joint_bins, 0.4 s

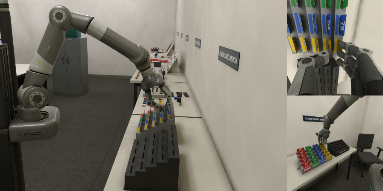R joints -23 18 -38 105 3 39 -10, 671 -120 189, 43 -15 -89, 84 -30 46, 10, tips 0 -18 176, 30 16 178, 0 16 178, -30 16 178. Torso joints 656. Base. Camera 248 -1273 567, 26 93 -26, 97 -26 2

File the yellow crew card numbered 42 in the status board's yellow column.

123 126 123 128 127 131 128 38 128 121 128 128 134 128 128 135 128 128 135 128 128 128 128 128
